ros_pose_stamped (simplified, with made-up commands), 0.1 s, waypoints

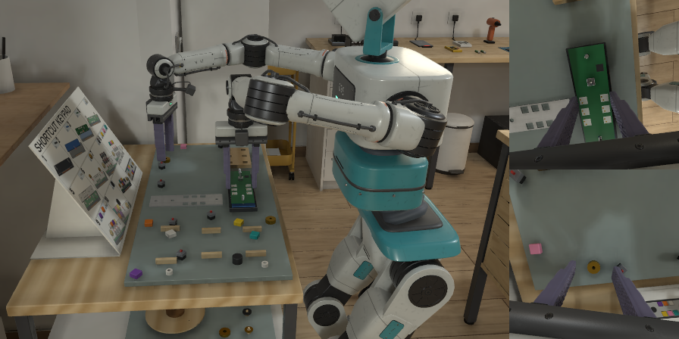R 600 -265 45, 0 -1 -100, 26 97 0, 66. L 387 -35 48, 0 0 -100, -100 1 0, 57. Base. Camera 460 1183 653, -8 -90 -42, -100 8 1
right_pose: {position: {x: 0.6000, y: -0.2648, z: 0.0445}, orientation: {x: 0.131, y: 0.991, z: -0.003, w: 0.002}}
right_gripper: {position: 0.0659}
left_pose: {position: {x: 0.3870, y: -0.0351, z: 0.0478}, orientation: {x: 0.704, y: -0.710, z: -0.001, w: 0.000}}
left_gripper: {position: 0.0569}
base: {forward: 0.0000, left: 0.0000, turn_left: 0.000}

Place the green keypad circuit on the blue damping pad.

right_pose: {position: {x: 0.5998, y: -0.2647, z: 0.0449}, orientation: {x: 0.131, y: 0.991, z: -0.003, w: 0.002}}
left_pose: {position: {x: 0.3873, y: -0.0332, z: 0.0479}, orientation: {x: 0.707, y: -0.708, z: 0.000, w: 0.001}}
left_gripper: {position: 0.0511}
base: {forward: 0.0000, left: 0.0000, turn_left: 0.001}
